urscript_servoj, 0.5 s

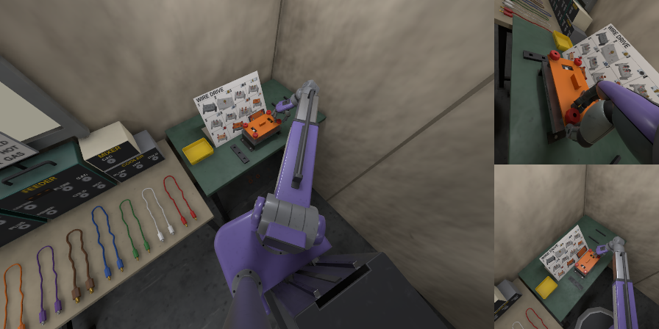R joints 45 87 164 37 -93 -99, 556 -357 125, 0 0 -100, 58 81 0, 30, tips 15 26 122, 23 70 123, 7 70 123, -9 31 78, -18 32 69. Torso joints 713. Base. Camera 15 138 827, 45 -23 -86, -46 -89 0
servoj([0.7894, 1.5132, 0.164, 0.6373, -1.6268, -1.7350])
rq_move(174)
set_thumb([0.015, 0.026, 0.122])
set_index([0.023, 0.070, 0.123])
set_middle([0.007, 0.070, 0.123])
set_ring([-0.009, 0.031, 0.078])
set_little([-0.018, 0.032, 0.069])
set_torso([0.713])
set_base([0.000, 0.000, 0.0000])

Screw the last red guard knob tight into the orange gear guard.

servoj([0.7912, 1.5125, 0.159, 0.6411, -1.6081, -1.7213])
rq_move(230)
set_thumb([0.015, 0.033, 0.121])
set_index([0.024, 0.067, 0.123])
set_middle([0.006, 0.066, 0.123])
set_ring([-0.009, 0.031, 0.077])
set_little([-0.018, 0.032, 0.071])
set_base([0.000, 0.000, -0.0001])
